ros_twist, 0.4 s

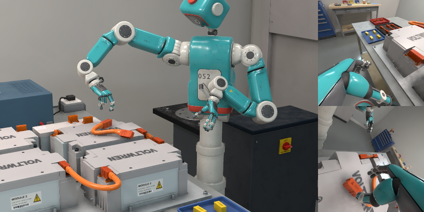R 278 -351 1057, 3 6 -100, 36 93 7, 38, tips 10 7 82, 15 55 83, 4 55 82, -6 27 44, -14 26 40. L 241 -7 1020, 34 -66 -67, -70 -66 29, 63, tips 10 8 81, 14 -69 82, 3 -70 83, -8 -70 80, -19 -69 68. Camera 2035 299 1588, -93 -24 -27, -25 97 0

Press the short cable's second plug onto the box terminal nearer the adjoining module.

right_twist: {linear: {x: 0.001, y: -0.003, z: -0.026}, angular: {x: 0.00, y: 0.00, z: 0.00}}
right_gripper: {position: 0.038}
right_thumb: {thumb_x: 0.000, thumb_y: 0.000, thumb_z: 0.000}
right_index: {index_x: 0.000, index_y: 0.000, index_z: 0.000}
right_middle: {middle_x: 0.000, middle_y: -0.003, middle_z: 0.000}
right_ring: {ring_x: 0.000, ring_y: 0.000, ring_z: 0.000}
right_little: {little_x: 0.000, little_y: 0.000, little_z: 0.000}
left_twist: {linear: {x: 0.001, y: 0.000, z: 0.001}, angular: {x: 0.00, y: 0.00, z: 0.00}}
left_gripper: {position: 0.063}
left_thumb: {thumb_x: 0.000, thumb_y: 0.000, thumb_z: 0.000}
left_index: {index_x: 0.000, index_y: 0.000, index_z: 0.000}
left_middle: {middle_x: 0.000, middle_y: 0.000, middle_z: 0.000}
left_ring: {ring_x: 0.000, ring_y: 0.000, ring_z: 0.000}
left_little: {little_x: 0.000, little_y: 0.000, little_z: 0.000}
